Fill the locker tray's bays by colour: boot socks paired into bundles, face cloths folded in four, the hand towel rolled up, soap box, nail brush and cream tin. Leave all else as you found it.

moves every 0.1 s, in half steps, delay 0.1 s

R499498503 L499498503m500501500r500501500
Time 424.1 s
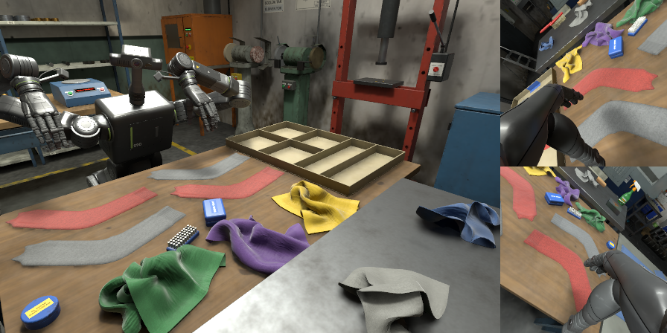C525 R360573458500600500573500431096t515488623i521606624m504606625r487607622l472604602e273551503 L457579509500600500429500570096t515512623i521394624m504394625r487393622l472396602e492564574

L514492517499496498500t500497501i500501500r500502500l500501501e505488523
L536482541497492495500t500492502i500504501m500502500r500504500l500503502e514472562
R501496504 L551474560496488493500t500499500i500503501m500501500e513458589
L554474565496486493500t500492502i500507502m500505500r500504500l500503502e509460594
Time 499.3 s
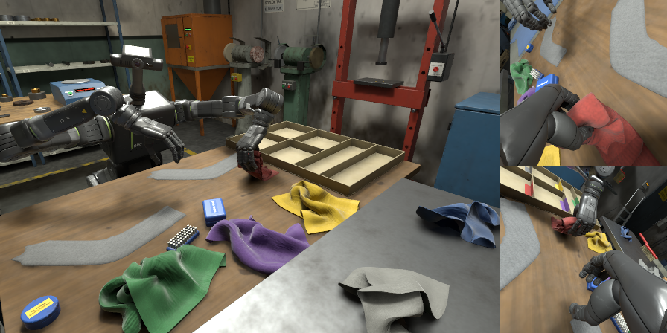C525 R442587454514599502598486512045t515516624i521577626m504577626r487578622l472580609e338570445 L504605480514599499581489558009t518462623i521437626m504439625r487443622l472443609e486574559

L503438538492496510500m500509497e516478535
L502444544494496509500r500503500l500501500
L499450546494496506500t501474488
L497452547496496505500m500510496
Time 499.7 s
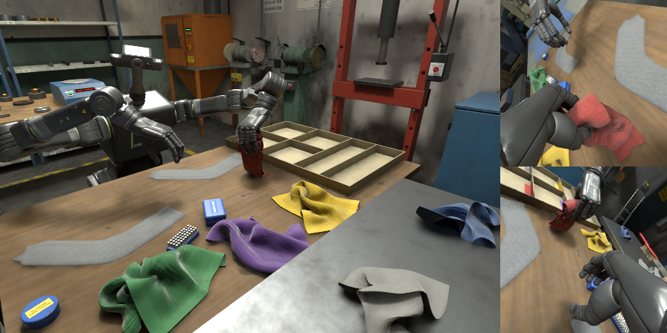C525 R442588454514599502598486512045t515516624i521577626m504577626r487578622l472580609e338570445 L505593486508599493579498561009t517463623i520438626m504440625r488444622l472444609e490570567

L497452547494498506500
L501454545495498508500i500521492
L505454544495498508500r500503499
L504454543495498508500l501501500
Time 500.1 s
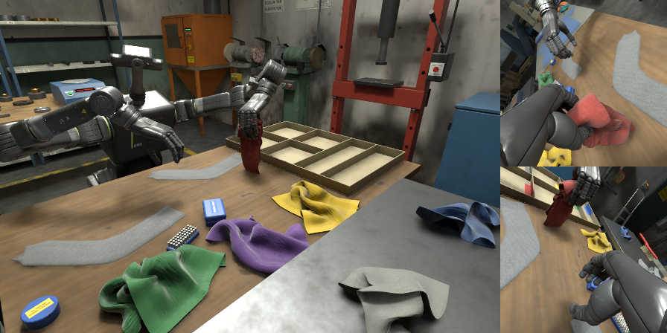C525 R442588454514599502598486512045t515516624i521577626m504577626r487578622l472580609e338570445 L504583496504599489577504563009t517463623i521438626m503441625r487444623l472444609e494568576

L503458546494496506500
L502464551496496505500t501473488e510494541
L507474558499498506500e510494544
L507484562501500504500
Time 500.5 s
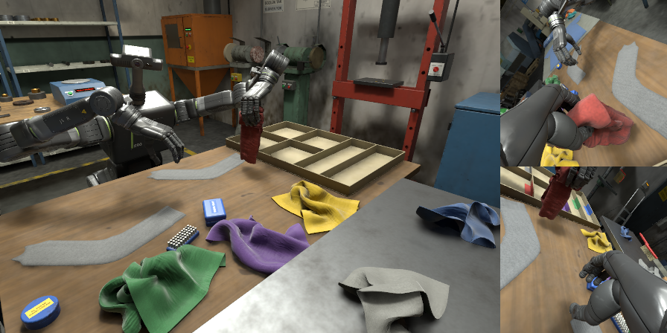C525 R442588454514599502598486512045t515516624i521577626m504577626r487578622l472580609e338570445 L505575505500599486576509565009t518463623i522438626m503441626r487445622l473445609e496567584

L509492566502500506500
L511492569502500506500m501510496
L511494572501498504500
L512496573501498504500
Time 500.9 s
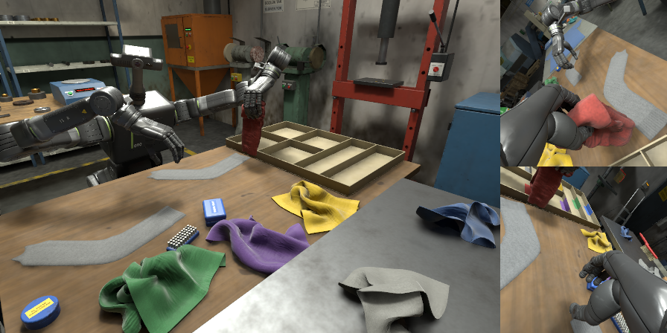C525 R442588454514599502598486512045t515516624i521577626m504577626r487578622l472580609e338570445 L507573518496599486575512565009t518463623i522438626m503440626r487445622l473445609e499568595

L510498574502500506500
L512500573502500506500
L512498573502500506500e501506549
L512496573
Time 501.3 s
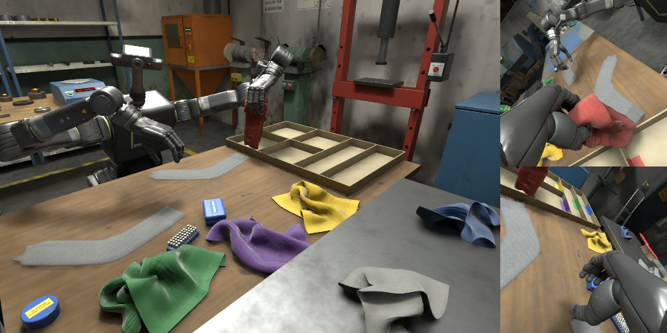C525 R442588454514599502598486512045t515516624i521577626m504577626r487578622l472580609e338570445 L510573533493599487574514566009t518463623i522438626m504441626r487445622l473445609e500571606

L512494573502500503500
L512494573502498506500
L513498571502498506500
L514504569
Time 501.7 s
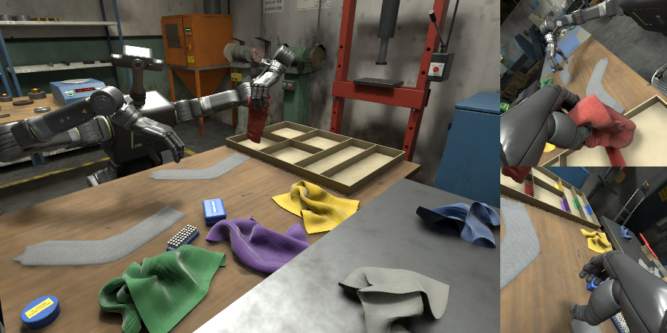C525 R442588454514599502598486512045t515516624i521577626m504577626r487578622l472580609e338570445 L512572547491599488574515566009t518463623i522438626m504441626r487445622l473445609e500573617

L516512566502500503500
L518518560
L520522556e491508537
L518522553e491498537
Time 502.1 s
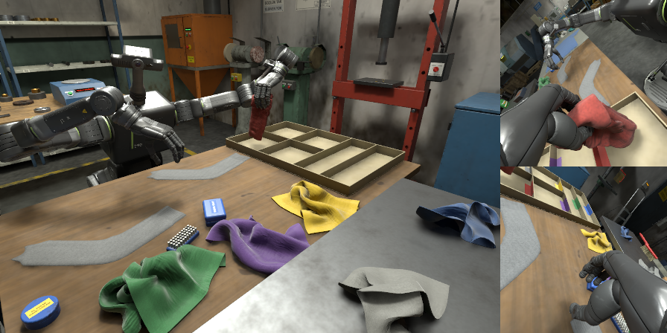C525 R442588454514599502598486512045t515516624i521577626m504577626r487578622l472580609e338570445 L516575562487599488572517567009t518463623i522438626m504441626r487445622l473445609e499576625

L510512534e492494524
hold
hold
hold
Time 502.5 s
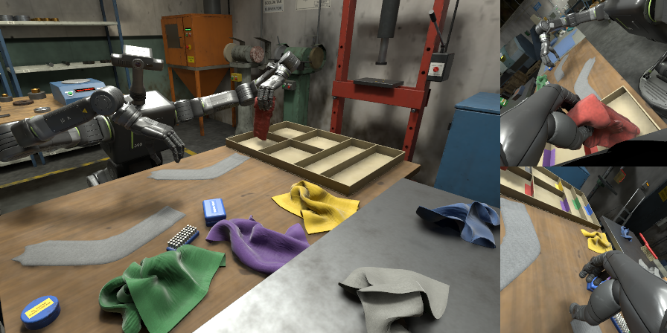C525 R442587455514599502598486512045t515516624i521577626m504577626r487578622l472580609e338570445 L519578570487599489573517567009t518463623i522438626m504441626r487445622l473445609e497575631

hold
hold
L496496498
hold
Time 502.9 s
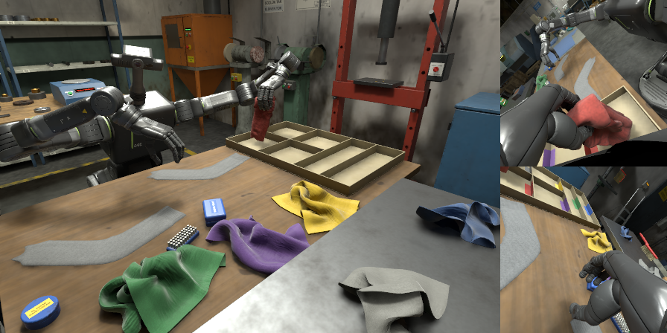C525 R442588454514599502598486512045t515516624i521577626m504577626r487578622l472580609e338570445 L519578570487599489573517567009t518463623i522438626m504441626r487445622l473445609e497575630

L496496498
hold
hold
hold
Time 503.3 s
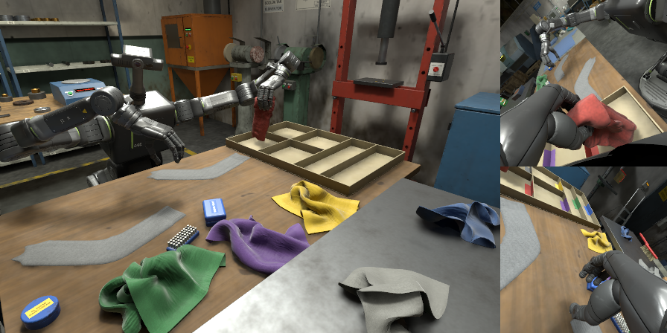C525 R442588454514599502598486512045t515516624i521577626m504577626r487578622l472580609e338570445 L519578569487599489573517567009t518463623i522438626m504441626r487445622l473445609e497575630

hold
hold
hold
hold
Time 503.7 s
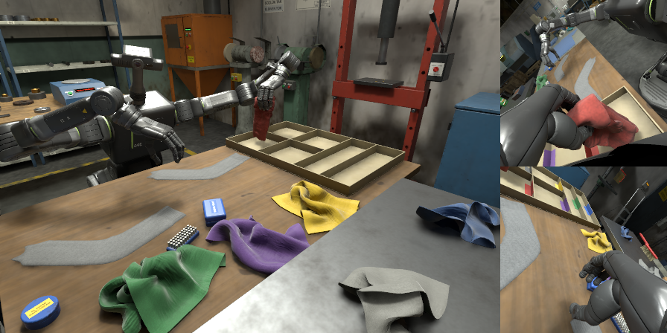C525 R442588454514599502598486512045t515516624i521577626m504577626r487578622l472580609e338570445 L519578569487599489573517567009t518463623i522438626m504441626r487445622l473445609e497575630

hold
hold
hold
hold
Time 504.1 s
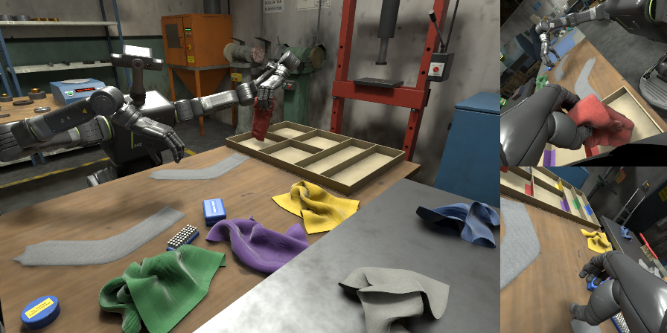C525 R442588454514599502598486512045t515516624i521577626m504577626r487578622l472580609e338570445 L519578569487599489573517567009t518463623i522438626m504441626r487445622l473445609e497575630

hold
L497510499500500493500
L499522498500500486500
L497526499501498483500
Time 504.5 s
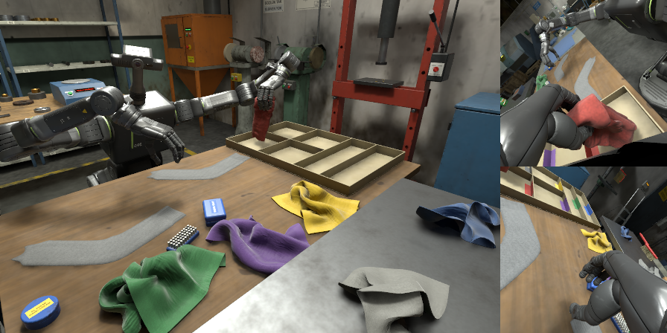C525 R442588454514599502598486512045t515516624i521577626m504577626r487578622l472580609e338570445 L519579569489599489573516567009t518463623i522438626m504441626r487445622l473445609e497576631

L493526497501498483500
L487524492503498486500
L481524486504500488500
L476524482502500489500
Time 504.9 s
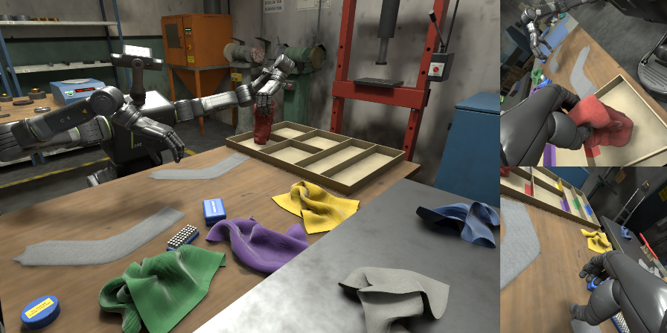C525 R442588454514599502598486512045t515516624i521577626m504577626r487578622l472580609e338570445 L519584569500599490573507567009t518463623i522438626m504441626r487445622l473445609e496578635

L474522481501500490500
L475522483501500494500
L476522482501500497500t501472487l500501500
L478524481502500499500
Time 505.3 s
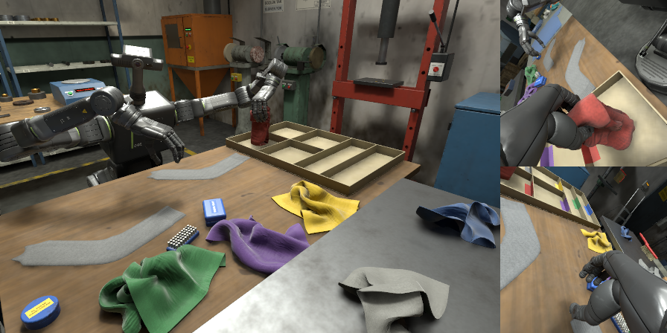C525 R442588454514599502598486512045t515516624i521577626m504577626r487578622l472580609e338570445 L514590564507599492574500568009t518463623i522439626m504441626r487445622l473445609e495580637

L478522481502500499500
L478522481
L478520481501500497500
L479522483
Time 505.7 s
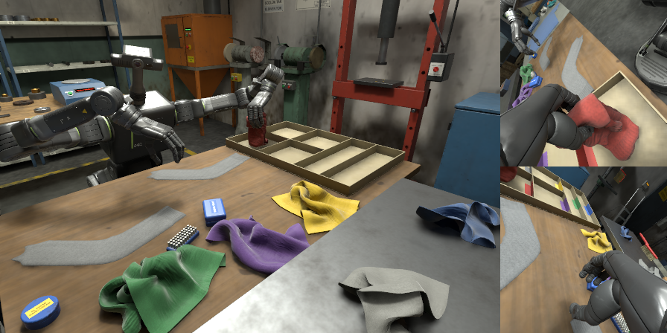C525 R442588454514599502598486512045t515516624i521577626m504577626r487578622l472580609e338570445 L511595561508599493574499568009t517463623i522439626m504441626r487445622l473446609e495582638

L479522483
L479524483502500499500
L479522483e500498500
L485512488e500498500
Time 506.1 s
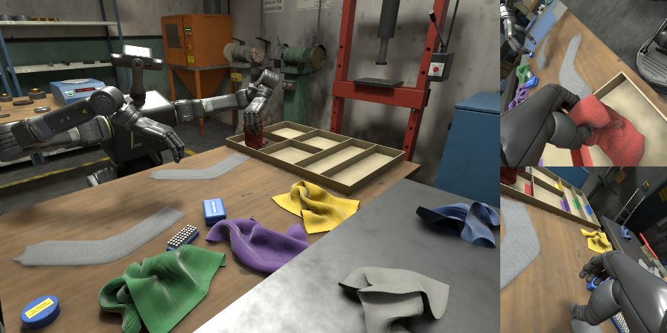C525 R442588454514599502598486512045t515516624i521577626m504577626r487578622l472580609e338570445 L506601556510599494574497568009t517463623i522439626m504441626r487445622l473446609e495583638

hold
Lr500503499
L498498501
hold
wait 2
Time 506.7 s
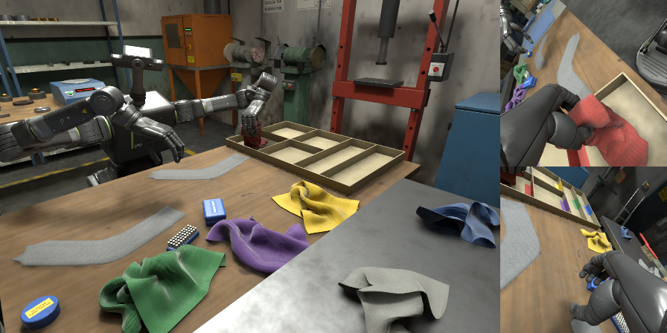C525 R442588454514599502598486512045t515516624i521577626m504577626r487578622l472580609e338570445 L505603555510599494574497568009t517463623i522439626m504441626r487446622l473446609e495583638

L498498501
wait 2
L506502506498500504500
L513508513495500508500
L515510516493500512500
L515510516493500512500
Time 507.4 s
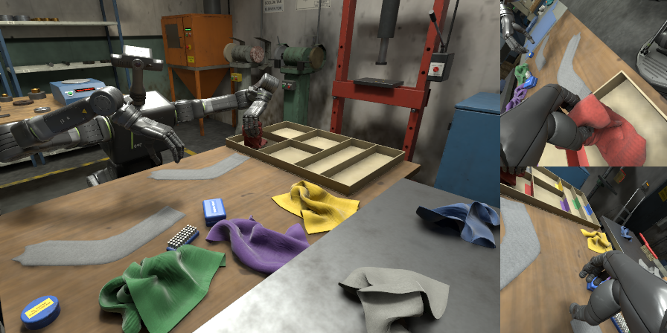C525 R442588454514599502598486512045t515516624i521577626m504577626r487578622l472580609e338570445 L506604556507600493574500568009t517463623i522439626m504441626r487446622l473446609e495583639

L514510515493500512500
L514510515493500512500
L515512516493500512500
L516514518495500510500
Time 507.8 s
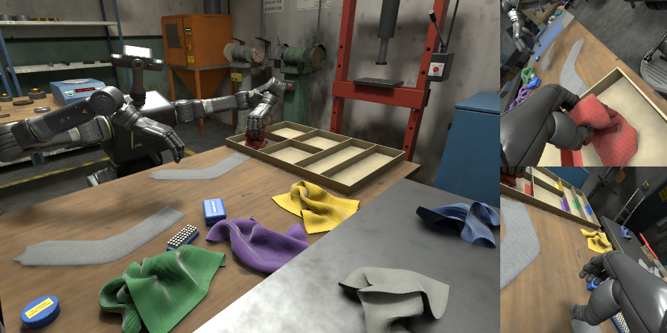C525 R442588454514599502598486512045t515516624i521577626m504577626r487578622l472580609e338570445 L509607559498599488573510567009t518463623i522439626m504441626r487446622l473446609e494585641

L518518520495500510500
L518518520493500512500
L518518520493500512500
L516516518495500510500
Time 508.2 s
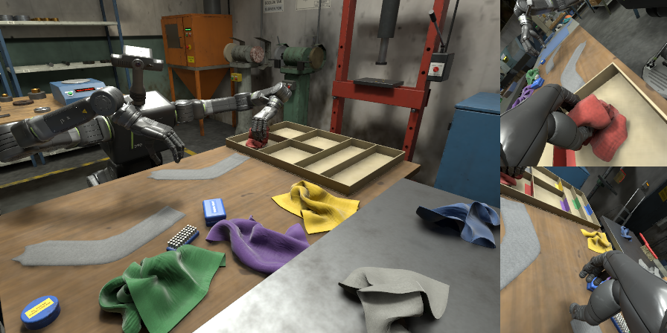C525 R442588454514599502598486512045t515516624i521577626m504577626r487578622l472580609e338570445 L513610562491598484572517567009t518463623i522439626m504441626r487446622l473446609e493587643

L510510512497502507500
hold
L497500499500500500500
hold
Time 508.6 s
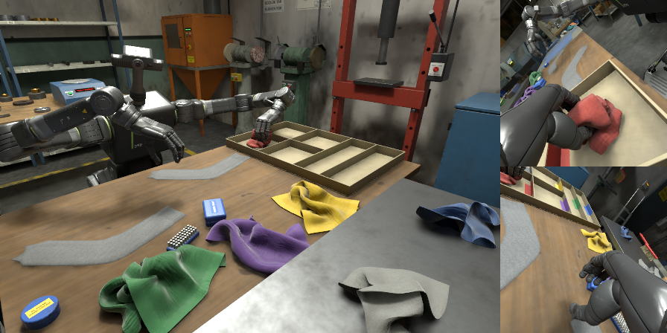C525 R442588454514599502598486512045t515516624i521577626m504577626r487578622l472580609e338570445 L515613565485597481572524565009t518463623i522438626m504441626r487446622l473446609e493589643

hold
L498498501
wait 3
L502498503t501473488
L504498507t500480493i498515495m500507497r501499499l500497500
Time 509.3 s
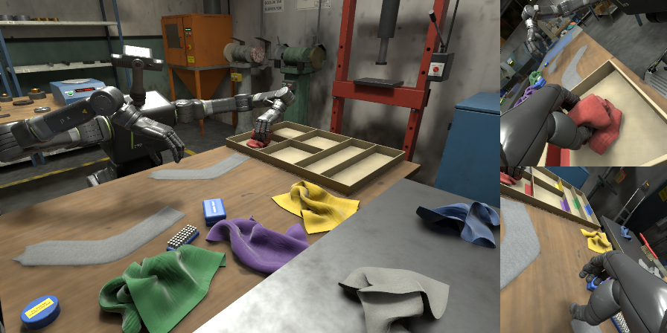C525 R442588454514599502598486512045t515516624i521577626m504577626r487578622l472580609e338570445 L515613565485597481571524566009t518463623i522438626m504441626r487446622l473446609e493589643

L507498507t498497499i498504498m500498499r501492500l499491500
L507496507t498503501i499501499r501493499l500492500
L507496507t498510501i500495499m501493500r501492499l500489500
L505496508t498505500i500500499m501498500r500497500l500496500
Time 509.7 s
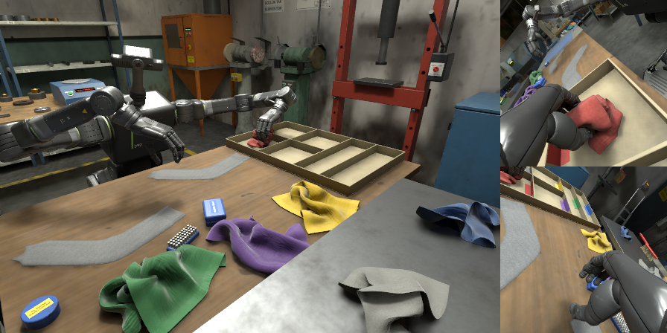C525 R442588454514599502598486512045t515516624i521577626m504577626r487578622l472580609e338570445 L517613566485597481571524566013t517465624i521437626m504438625r488440622l472439609e493589643

L505496508t498509500i500495499m500493500r500493500l500493500
L507496510t498504500i500498500m500498500r500497500l500497500
L505494508t499510500i500492500m500494500r500493500l500492500
L504492507t500502500i500497500m500498500r500497500l500497500
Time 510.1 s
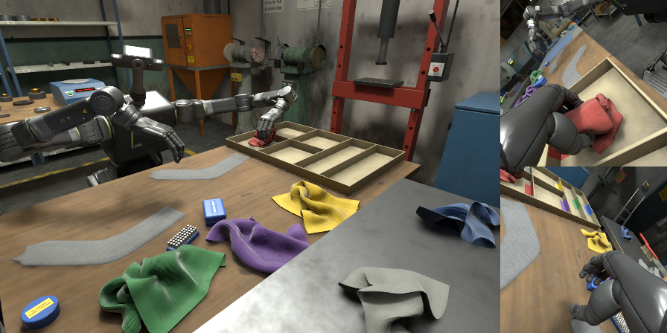C525 R442588454514599502598486512045t515516624i521577626m504577626r487578622l472580609e338570445 L519613568485597481571524566028t514476625i521432625m504432625r488433621l472431609e493589643

L503488505t501505500i500494500m500493500r500492500l500492500
L502482503t501500500i500499500m500498500r500497500l500497500
L501478504t501505500i500494500m500493500r500493500l500493500
L499476503t500501500i500498500m500499500r500499500l500499500
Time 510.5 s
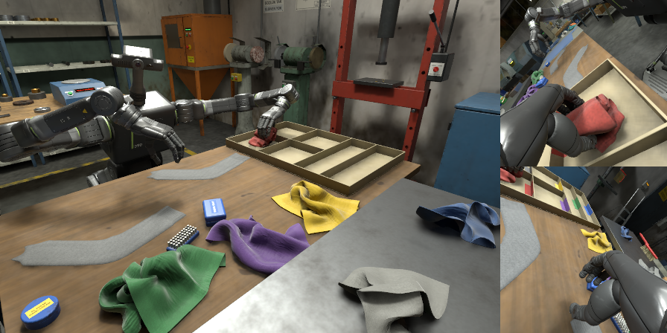C525 R442588454514599502598486512045t515516624i521577626m504577626r487578622l472580609e338570445 L520611569485597481571524566038t515480625i521427625m504427625r488426622l472424609e493588643

L501474502t500506500i500493500m500493500r500494500l500494500
L501472497t500501500i500499500m500499500r500499500l500499500e503484491
L498468494501498494500t500506500i500494500m500494500r500493500l500494500e505484490
L495464492503496491500t500502500i500499500m500499500r500498500l500498500
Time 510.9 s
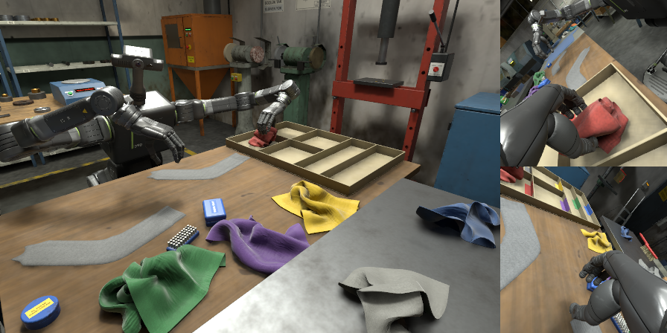C525 R442588454514599502598486512045t515516624i521577626m504577626r487578622l472580609e338570445 L521605569485597481571524566047t515484625i521422625m504422626r488422622l472420610e494586642

L493464490507496488500t500503500i500497500m500497500r500497500l500497500
L494462487507496488500i499500500m500499500
L494460487505496490500i499500500
L494460487505496490500t500499500i500501500m500501500r500501500l500501500
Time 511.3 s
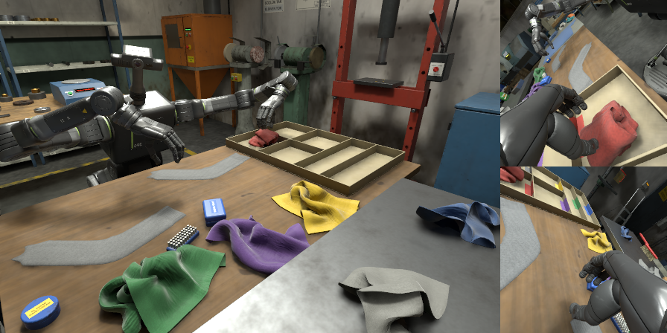C525 R442588454514599502598486512045t515516624i521577626m504577626r487578622l472580609e338570445 L521599568492598484571517568053t515487625i521419625m504419626r488419622l472417610e494584640

L494460487507496488500
L492462488505496490500
L495476492503498493500
hold
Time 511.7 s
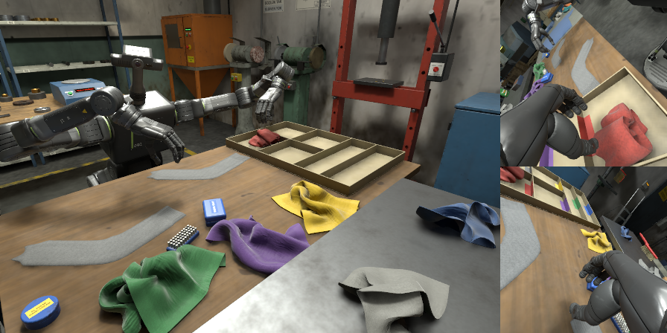C525 R442588454514599502598486512045t515516624i521577626m504577626r487578622l472580609e338570445 L520591565501599488570508571051t515486625i521420625m504420626r488420622l472418610e495581637

L498498501
hold
hold
B500499500
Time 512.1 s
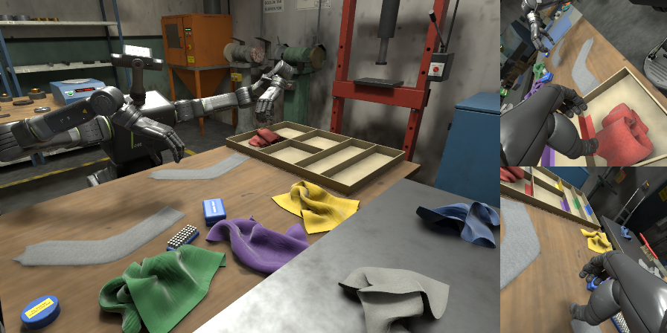C525 R442588454514599502598486512045t515516624i521577626m504577626r487578622l472580609e338570445 L520590565501599488570507571051t515486625i521420625m504420626r488420622l472418610e496580636

B501492500
B503479500
B505464500
B507452500
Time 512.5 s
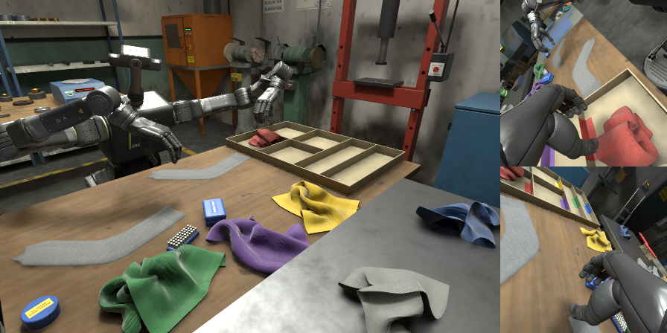C525 R439587451514599501598486512045t515516624i521577626m504577626r487578622l472580609e336570442 L517591561501599488570508571051t515486625i521420625m504420626r488420622l472418610e493580633

B509444500
B509442501
B508444501
B507450501
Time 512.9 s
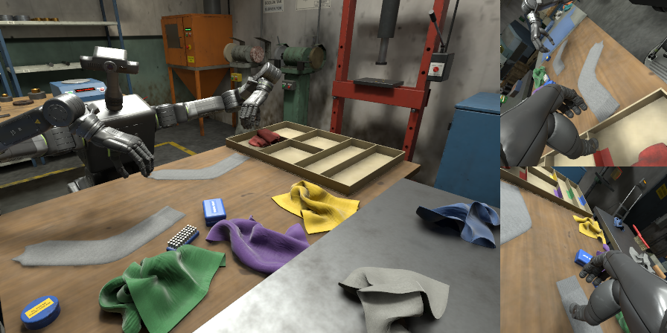C525 R425588430514599502598486512045t515516624i521577626m504577626r487578622l472580609e323570424 L503590540502599489570507571051t515486625i521420625m504420626r488420622l472418610e480580615

B506461500
B504476500
B501490500
hold
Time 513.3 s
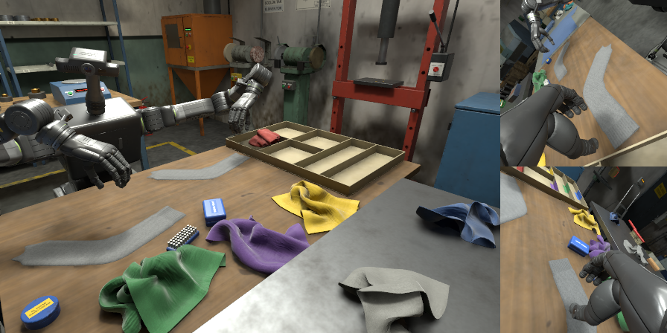C525 R416588418514599502598486512045t515516624i521577626m504577626r487578622l472580609e313570410 L494590528502599489570507571051t515486625i521420625m504420626r488420622l472418610e470580601

hold
hold
hold
hold
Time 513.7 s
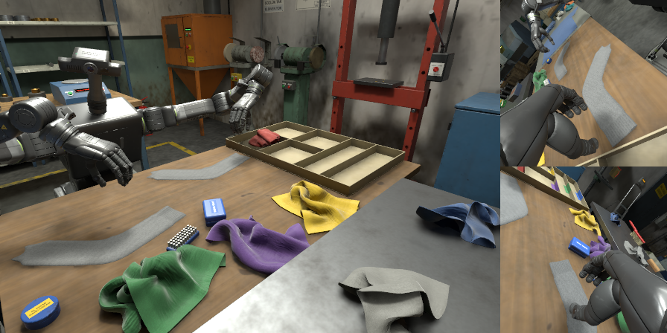C525 R417587419514599502598486512045t515516624i521577626m504577626r487578622l472580609e313570409 L495590530501599488570507571051t515486625i521420625m504420626r488420622l472418610e470580601

hold
hold
R485502491 L483500470500498500500t500499500m500501500r500501500l500501500
R471506481501502502500r500499500 L467502438t500494499i500503500m500502499r500502500l500502500
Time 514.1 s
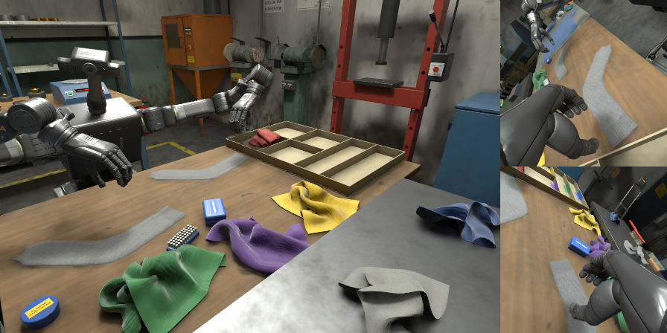C525 R417588419514599502598486512045t515516624i521577626m504577626r487578622l472580609e313570409 L495590529501599488570507571051t515486625i521420625m504420626r488420622l472418610e470580601

R465508475 L460502421502498499500t500498500i500502500m500502500l501500500
R467506479499502503500t500501500i500499500l500499500 L463500424502496499500t500496500i500502500m500502500r500502500l500502500
R468504480 L462502427500496500500t500501500
R468504480498504501500 L460502428500496500500l500501500e510488460
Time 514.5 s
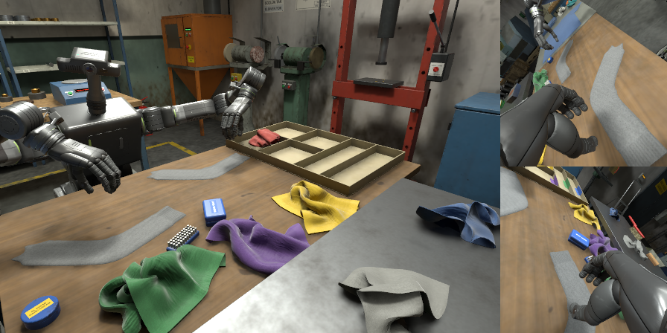C525 R410590414512599502599488510045t515517624i521577626m504577626r488577622l472579609e308572409 L487591513502599490568506573045t515482625i521422625m504422625r488422622l472419610e472580594

R467506479 L460502428500496500500t500501500i500501500r500501500l500501500
R467506479501502502500i500499500m500499500r500499500 L459502426500496500500i500501500r500502500
R468508480501502502500 L462504427499496503500t500495500i500502500m500501500l500502500
R470508479499504503500 L464502426500496500500t500498500m500502500l500500499
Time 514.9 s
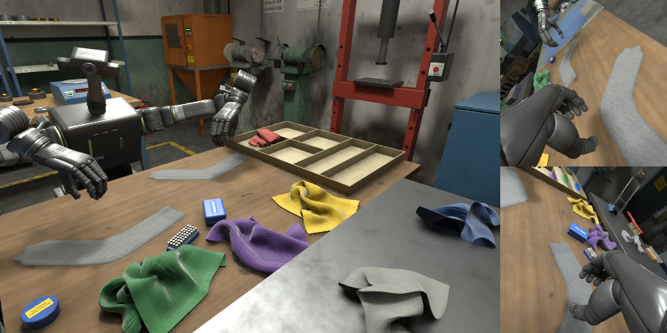C525 R404591409512599501599488509044t515517624i521576626m504576626r488577622l472579609e302574410 L479592498502600491566506575045t515483624i521423625m504423625r488423622l472421610e474578586

R468508480 L464502426500496500500t500496500i500502500l500501500
R468506480499502503500l500499500 L463502429500496500500t500501500m500502500r500501500e503488446
R468506480499502503500t500501500m500499500e479502504 L464502426500496500500l500502500e500484441
R470504479e482502505 L464500426500496500500t500501500r500502500
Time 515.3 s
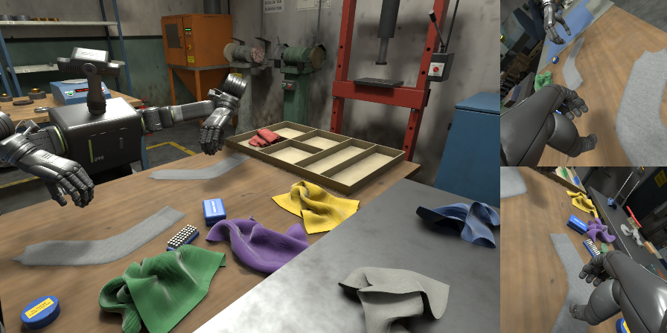C525 R397593405510599501599490506043t515517624i521575626m504576625r488576622l472578609e297576410 L472594482501600492563506577040t515480624i521425625m504425625r488424622l472422610e475577574

R471504481501502502500e482502505 L462500427500496500500t500499500i500501500m500501500
R470508479i500499500r500499500 L463504429500496500500t500499500i500501500l500501500
R470506479499504503500t500501500 L463502429500496500500t500495500i500502500m500501500
R470506479t500500501l500499500 L464506430500496500500t500498500m500501500r500501500l500502500
